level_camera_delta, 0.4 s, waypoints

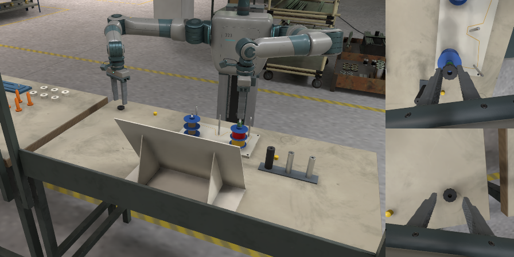R -349 733 1608, 0 100 0, -73 0 68, 60. L 204 620 1255, 0 100 0, 13 0 99, 34. Base. Camera 787, 1 48 88, 100 -2 0

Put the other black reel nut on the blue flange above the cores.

R501531500 L501511499501500501490 B500500500
